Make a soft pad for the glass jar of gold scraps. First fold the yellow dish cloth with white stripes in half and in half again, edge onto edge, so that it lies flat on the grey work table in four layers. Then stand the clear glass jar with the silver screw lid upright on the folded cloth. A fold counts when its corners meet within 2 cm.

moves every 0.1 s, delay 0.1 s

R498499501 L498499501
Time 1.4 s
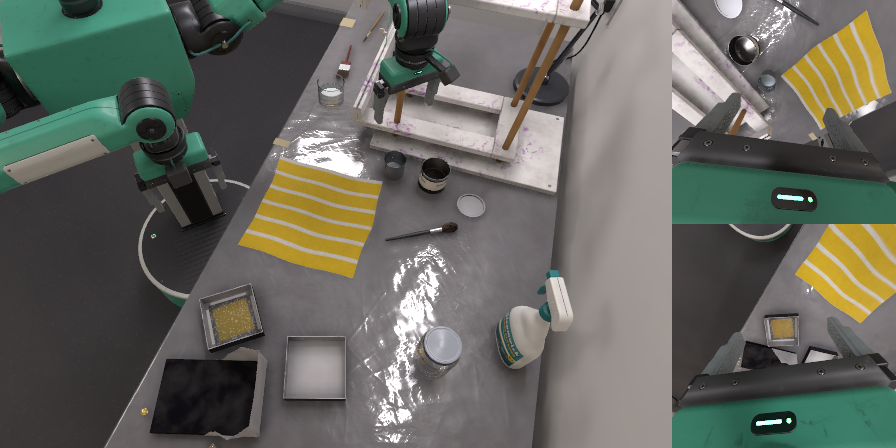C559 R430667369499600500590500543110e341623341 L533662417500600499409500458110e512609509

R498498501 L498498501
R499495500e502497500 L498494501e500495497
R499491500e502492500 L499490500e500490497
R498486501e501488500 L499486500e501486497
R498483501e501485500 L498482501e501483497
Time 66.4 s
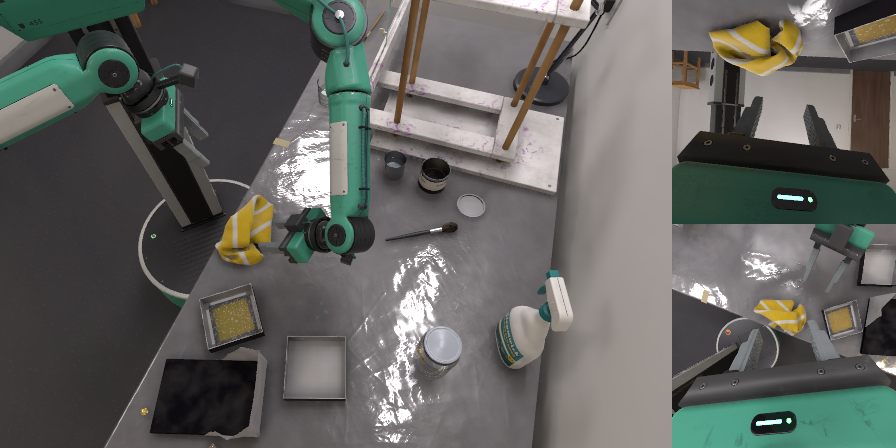C559 R435658387537593507529495404070e332612339 L461700365422555530458489410055e498620428

R481546513498475501500
R483547513498474500500
R485547512498474499500
R486546511498475499500e493512504
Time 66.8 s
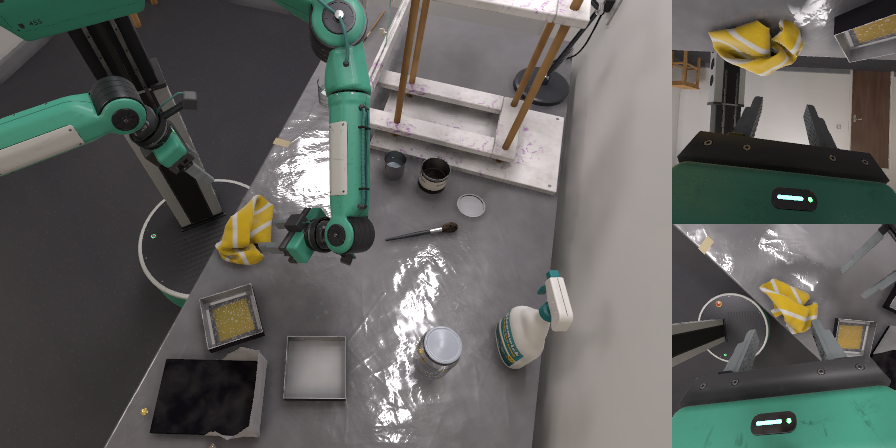C559 R427681393531593518566492425070e327619340 L461700365422555530458489410055e498620428

R486546511499475498500e495511504
R488546511499474497500
R489544509499476497500
R491538508500479497500
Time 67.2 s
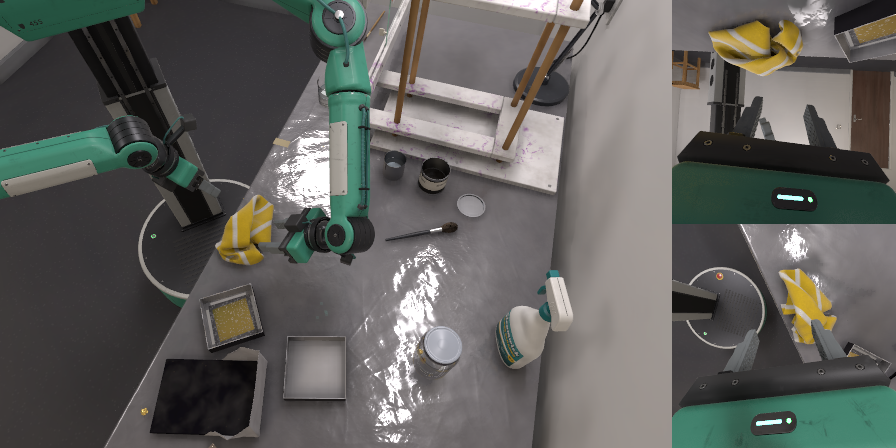C559 R423698396527593526586489450070e326625343 L461700365422555530458489410055e498620428

R493529506500484497500
R496516504500491498500
hold
hold
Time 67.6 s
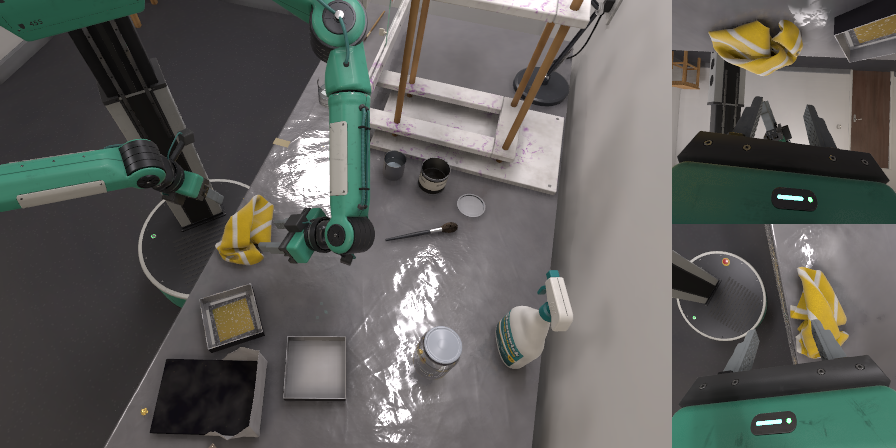C559 R421707398525592531592487464070e326627344 L461700365422555530458489410055e498620428

hold
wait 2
R500499501
hold
hold
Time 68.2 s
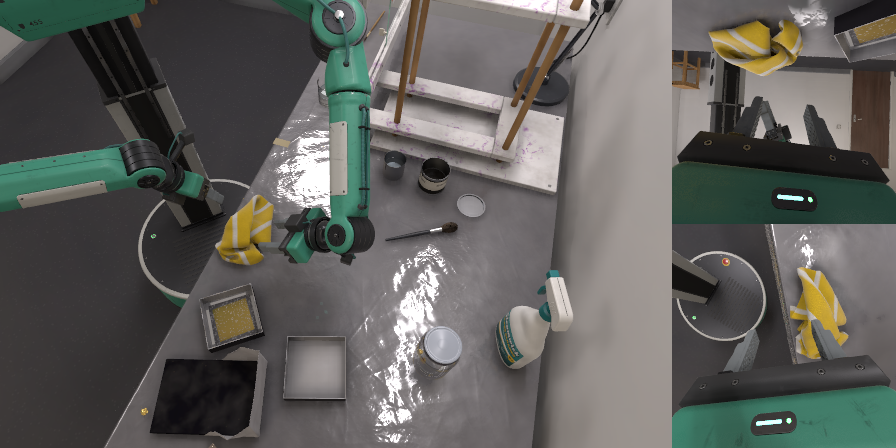C559 R422707398525592531592487464070e326627344 L461700365422555530458489410055e498620428

hold
R500502502496492499460
R501505505493484498500
R502507506491479497500
R503509506491477497500
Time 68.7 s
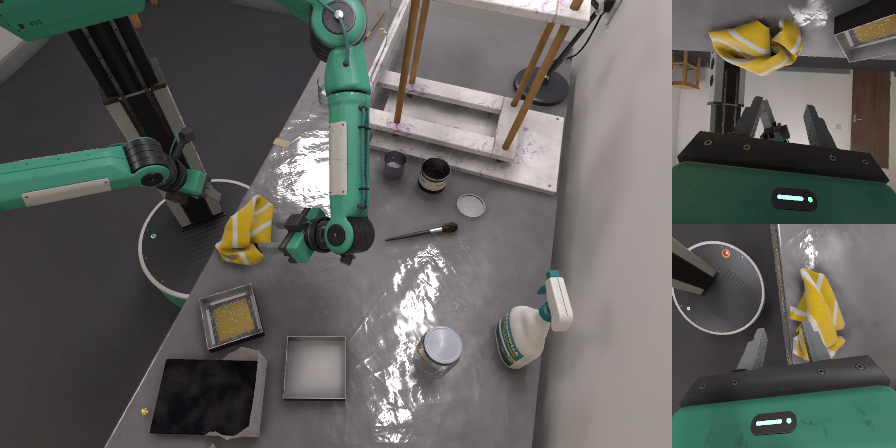C559 R422708399523593528596483479030e331626345 L461700365422555530458489410055e498620428

R504510506491475497500
R503511507491475498500
R504511507491474498500
R504511506491475498500
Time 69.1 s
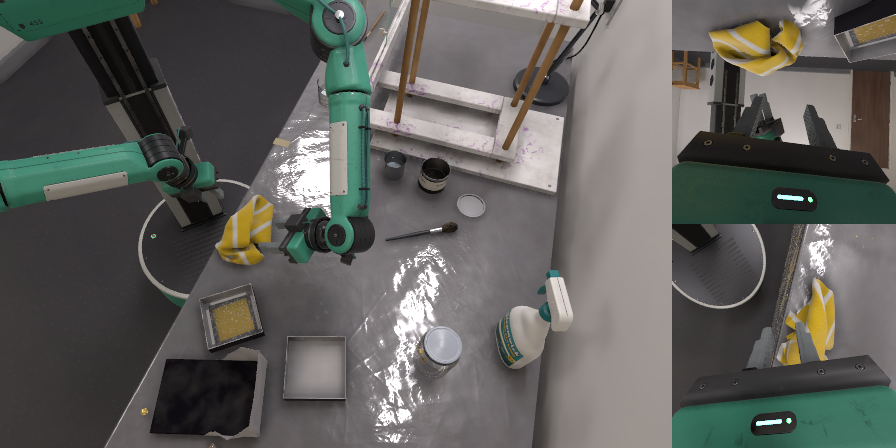C559 R425714402517596522595478522030e340624346 L461700365422555530458489410055e498620428

R504513506492475499500e526493506
R505513506492474499500
R506513505493474499500
R506513505493475500500
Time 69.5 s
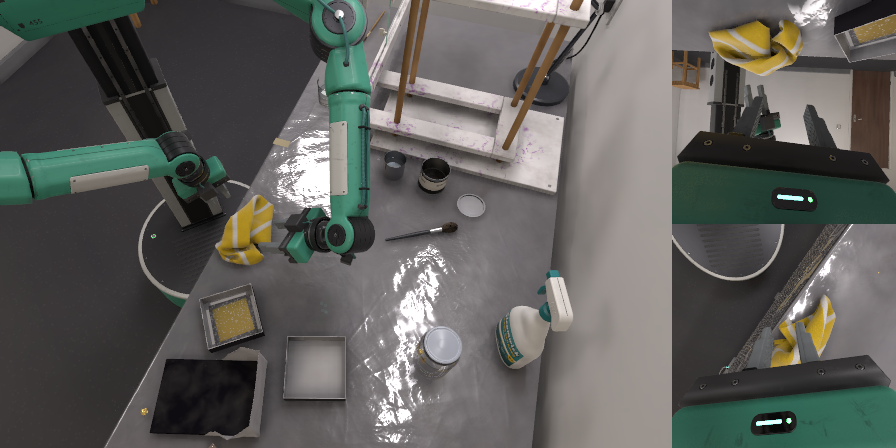C559 R427719404512598517581480555030e351622349 L461700365422555530458489410055e498620428

R506514505493475500500
R506515506494474500500 L498498501
R506514505495475501500
R506513504495478501500
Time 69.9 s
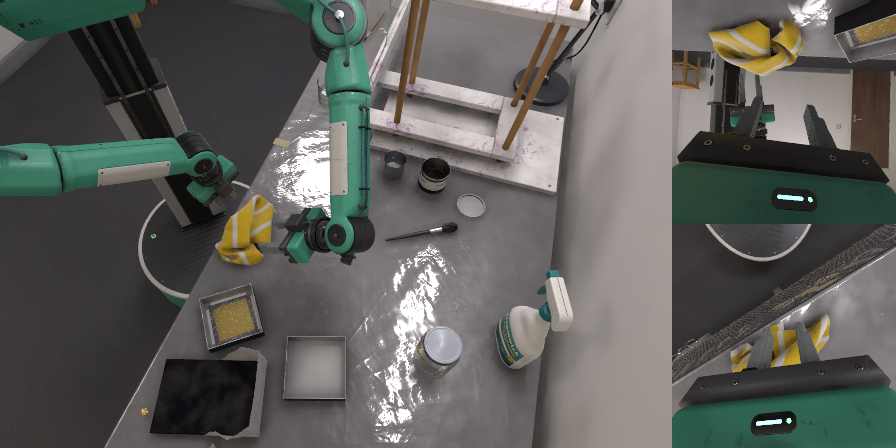C559 R430726406506599511551488585030e361622355 L461700366422555530458489410055e498620428

R504511503496482501500
R503507503498487501500
R501503501499494500500
R499500501
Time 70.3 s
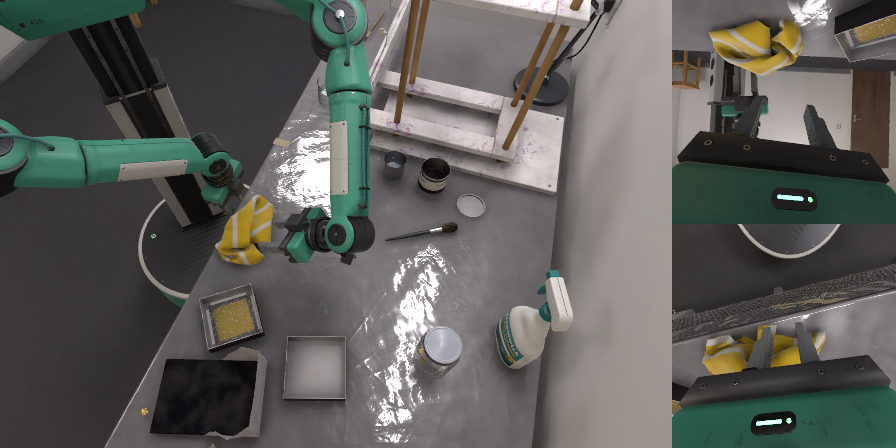C559 R432730407503600508534491594030e366623359 L461700366422555530458489410055e498620428

hold
R499499501500500500500
hold
R499499501
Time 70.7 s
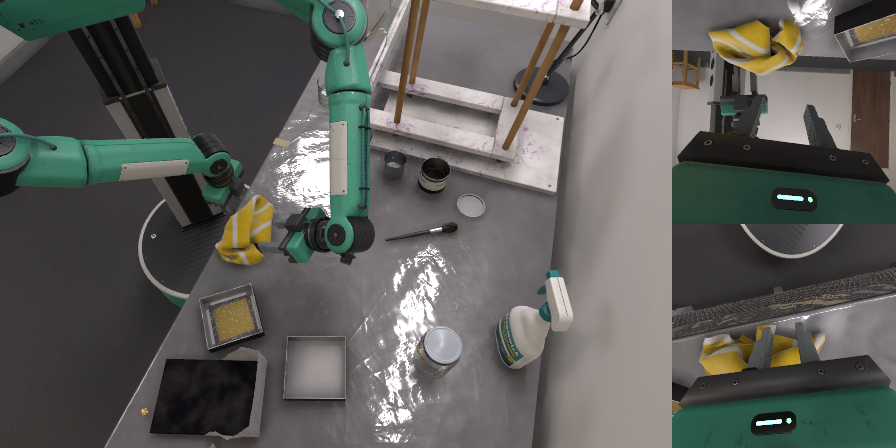C559 R432730407503600508534491594030e366623359 L461700365422555530458489410055e498620428

R498500500
R499505501
R499511501e497514506
R500513502e494519507
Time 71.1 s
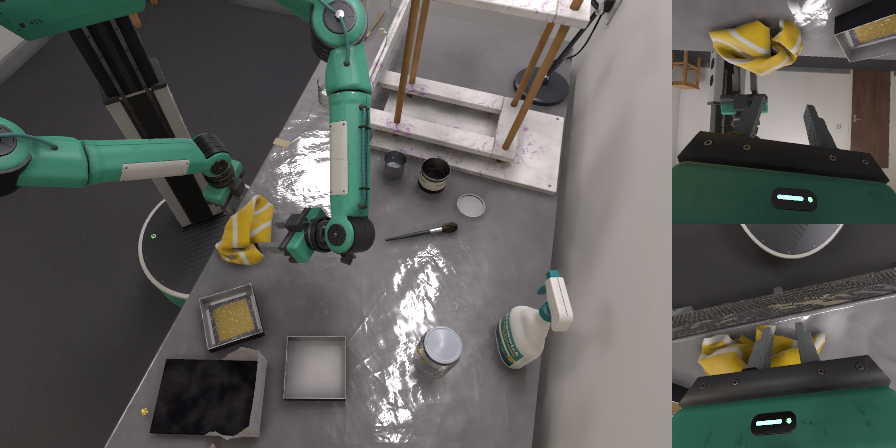C559 R433732408503600508534491594030e366625360 L461700366422555530458489410055e498620428

R500513501e494518507
R500511500e497513507
R500508500
R500504501
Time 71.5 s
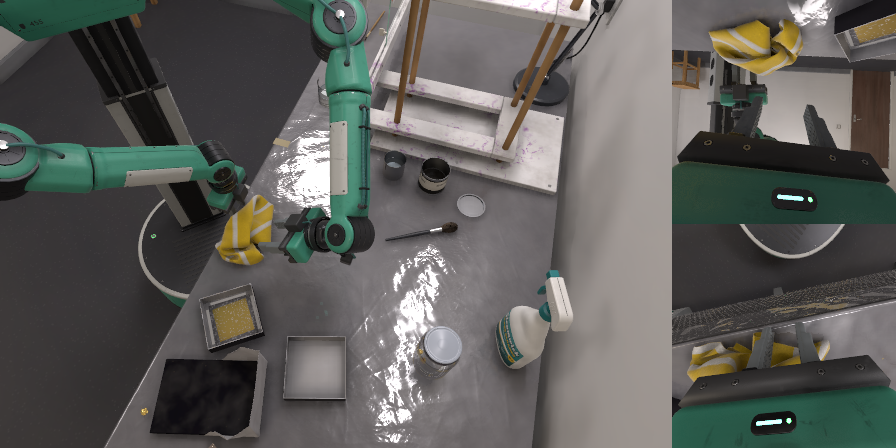C559 R433737408503600508534491594030e364631362 L461700365422555530458489410055e498620428

hold
R501503504
R503503508
R505503512
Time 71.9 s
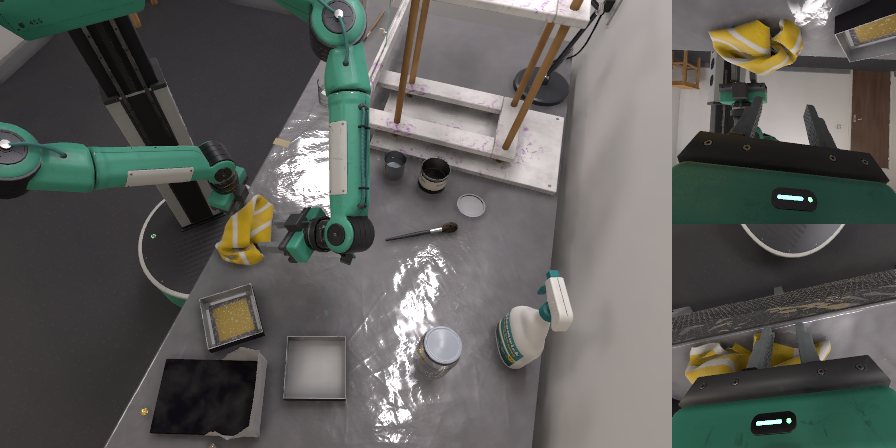C559 R434737409503600507534492594030e365631363 L461700366422555530458489410055e498620428

R505503513
R505503514
R505503513e501511510
R504503512e498514510
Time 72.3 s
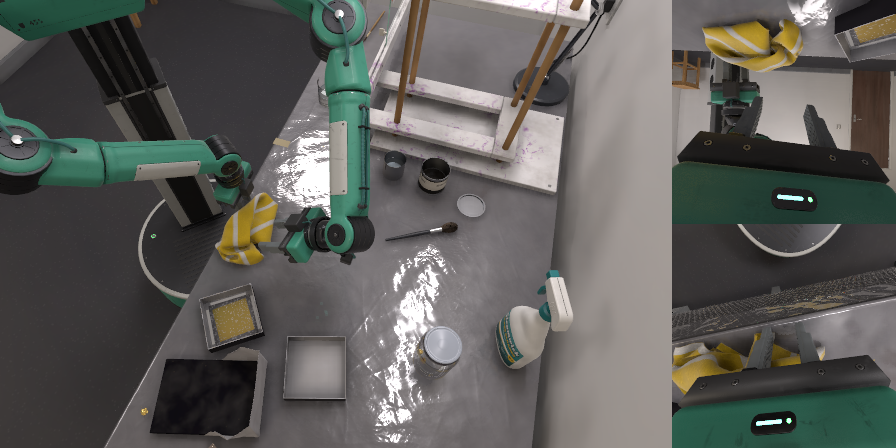C559 R437737414503600507534492594030e368633367 L461700366422555530458489410055e498620428

R503502510e498512508
R501495506e499504502
R498487500500500501500e499495495
R498481494497500501500e501489492
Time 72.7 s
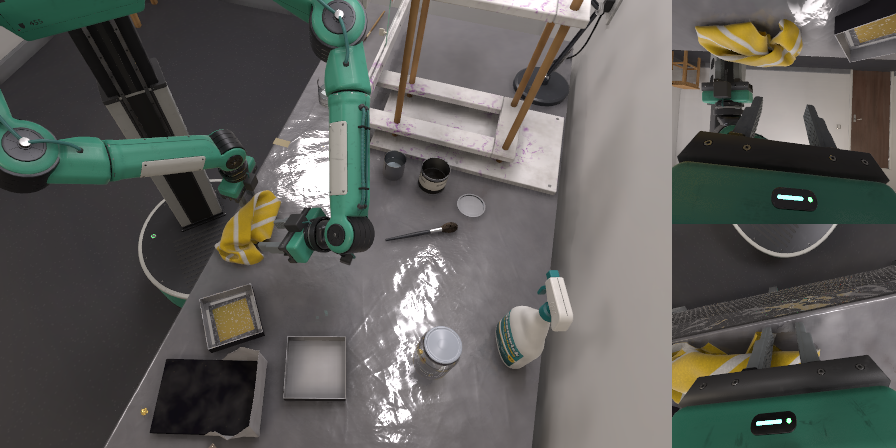C559 R438736416503600507534492594030e367634367 L461700366422555530458489410055e498620428

R497481492496500501500
R498487494
hold
hold
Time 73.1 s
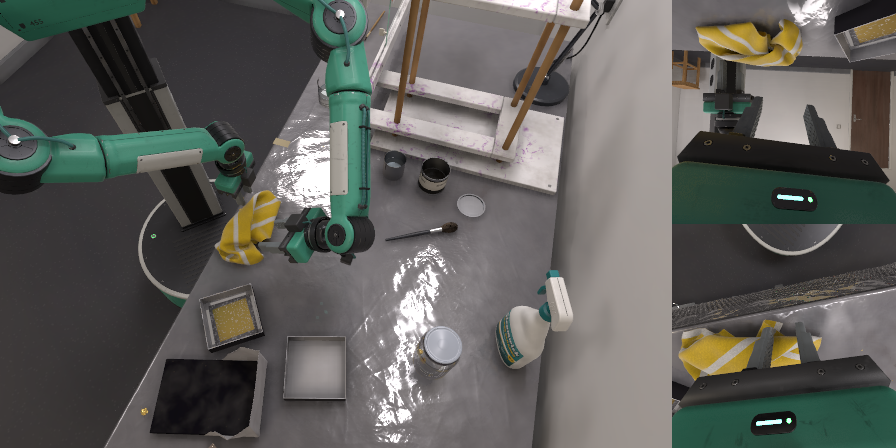C559 R438730413501600503534496594030e368631365 L461700365422555530458489410055e498620428

hold
R498501501499508501496
R497502502498516502500
R497503503498522502500
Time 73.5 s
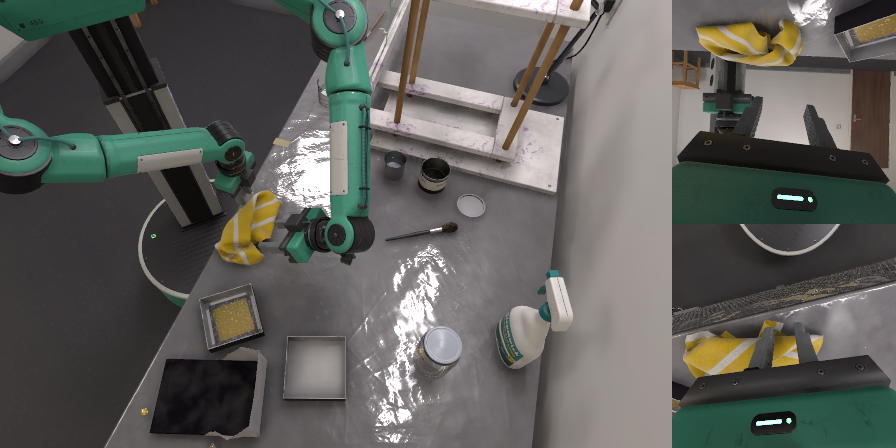C559 R437730413500600502544498590026e368632366 L461700365422555530458489410055e498620428

R496503503498524501500
R496503503498524501500
R497503502497522501500
R498503502498517501500
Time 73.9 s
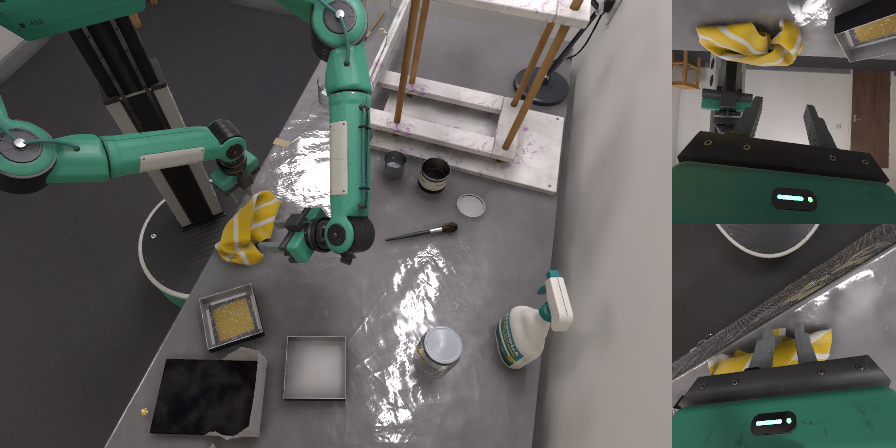C559 R436732414498600499575502567026e367635368 L461700366422555530458489410055e498620428

R498501502498512500500
R498500502499507500500
hold
hold
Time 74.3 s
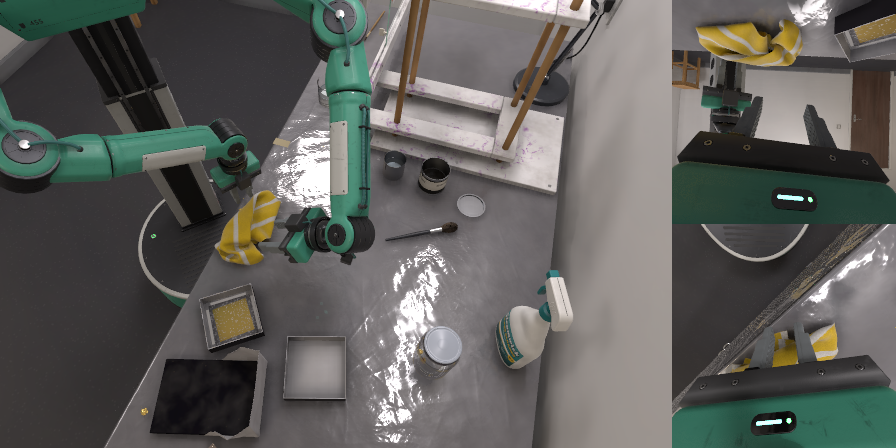C559 R436733415498600498580503560026e367636369 L461700366422555530458489410055e498620428

hold
R500504498
R502508496500499500500
R503510495
R503509496
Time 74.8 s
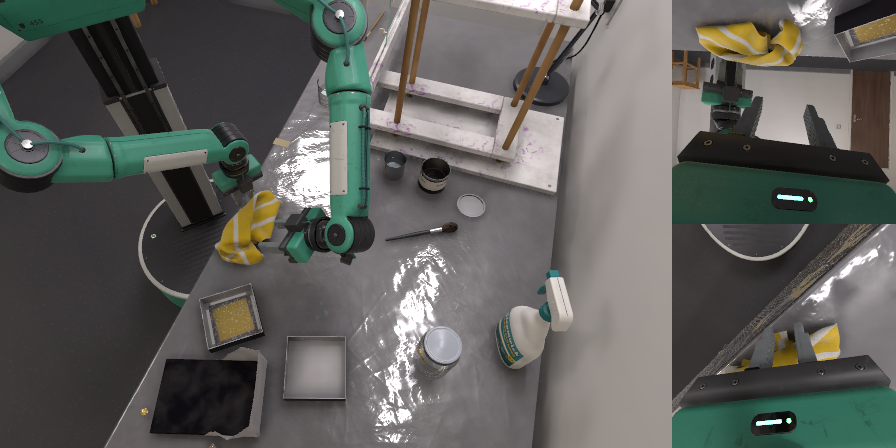C559 R438736413497600498579503561026e368638371 L461700366422555530458489410055e498620428

R502508496500500499500
R501506497
hold
R499503499
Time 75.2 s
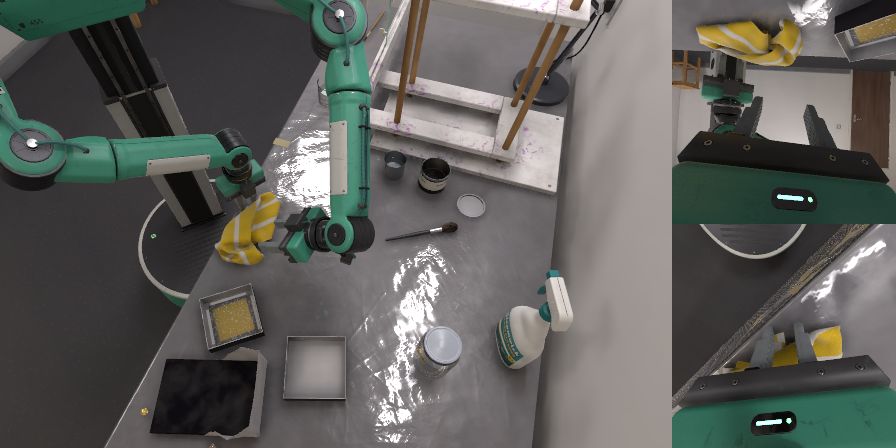C559 R438738412498600498579503561026e368638372 L461700366422555530458489410055e498620428

R499503499500500500490
hold
hold
hold
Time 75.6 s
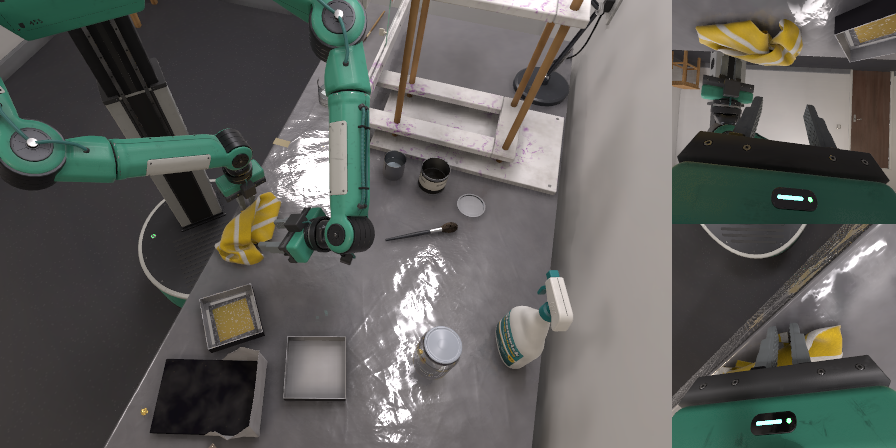C559 R439738412498600498579503561016e368638372 L461700366422555530458489410055e498620428

R498503500501500500492
hold
hold
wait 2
R498503500
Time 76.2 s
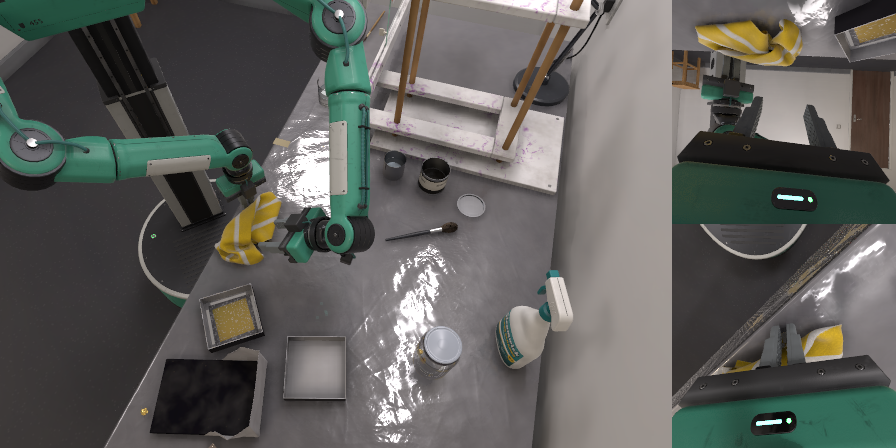C559 R439738412498600499579503561008e368638372 L461700366422555530458489410055e498620428

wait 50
R498499500500500499500
R498493500
R499485499500500499495
R501478499501500498500
R502474499502500497493
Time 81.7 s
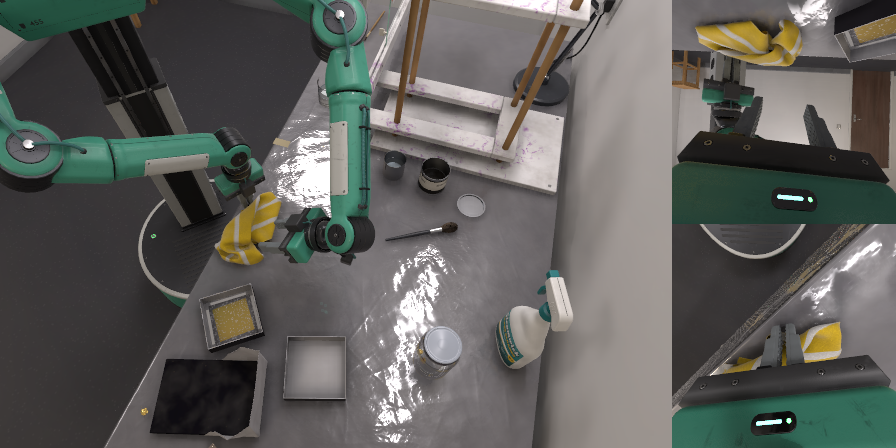C559 R439734411499600499579502561001e367636368 L461700365422555530458489410055e498620428

R504471497502500496500
R506470495502500494500
R508469495503500493500
R509471494504500492500e488492486
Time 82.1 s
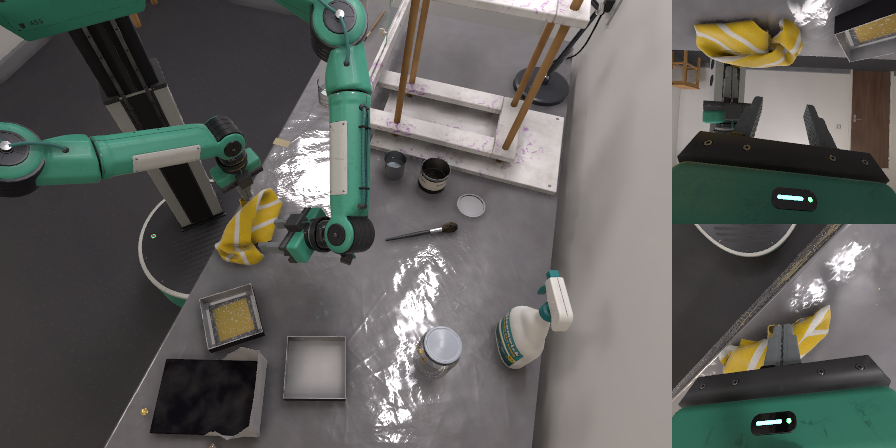C559 R441722410506600502579494561001e364630361 L461700366422555530458489410055e498620428

R511472493505500491500
R510475493505500491500
R509478493504500492500
R506485495502500494500
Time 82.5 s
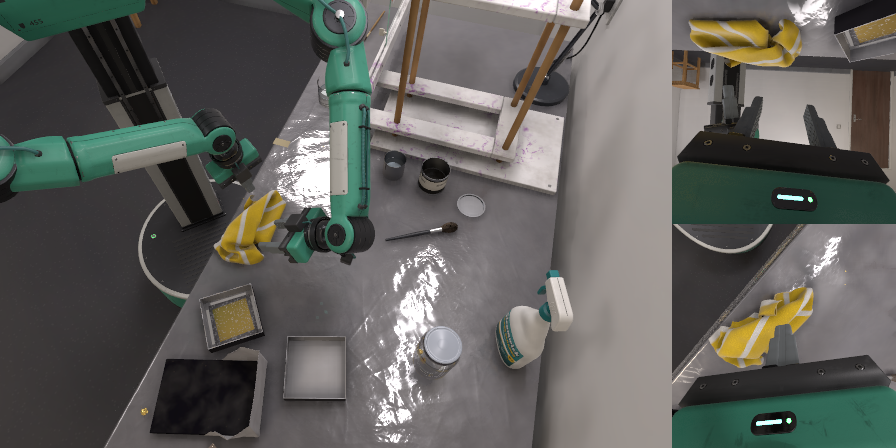C559 R447709406519598510578479559000e359627356 L461700365422555530458489410055e498620428

hold
hold
R499499501
hold
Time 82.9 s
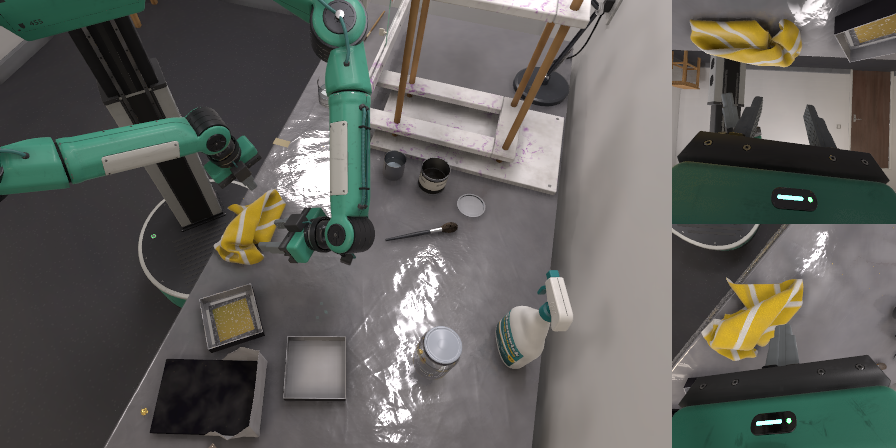C559 R448708406522597510577476559000e358626355 L461700366422555530458489410055e498620428

R498499500500501500540
R498501501503509502540
R498503502506518504540
R498504503507523506539
R498505503506524506500
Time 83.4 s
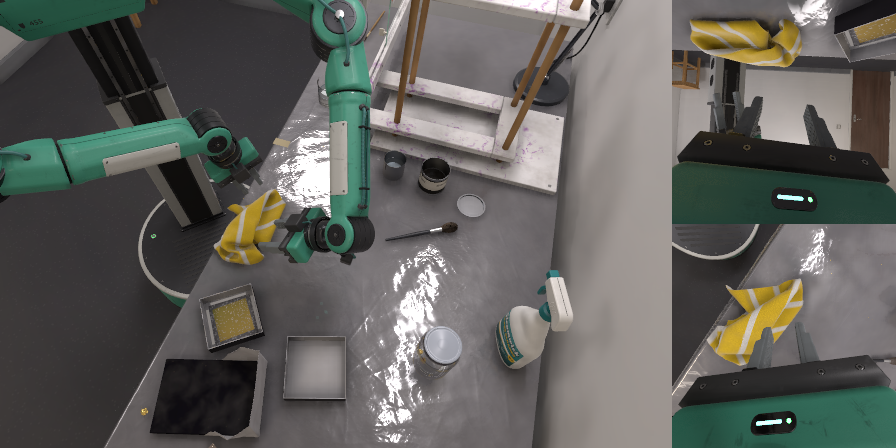C559 R447709406520597512587477544050e357629357 L461700365422555530458489410055e498620428

R498505503506524506500
R498505502506523506500
R498506503506524506500
R498506502505524507500
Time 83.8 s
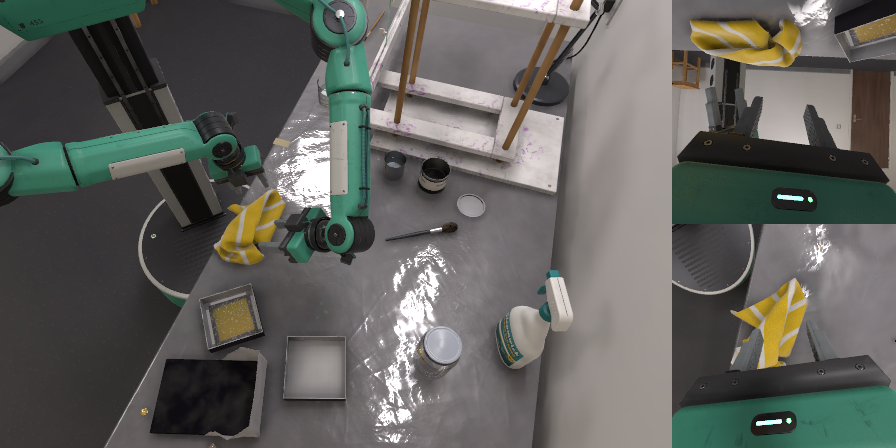C559 R447711407515598515598484509058e357634360 L461700366422555530458489410055e498620428

R498507503505523507500
R499508503505523507500
R498511504505524507500
R498514503504523507500
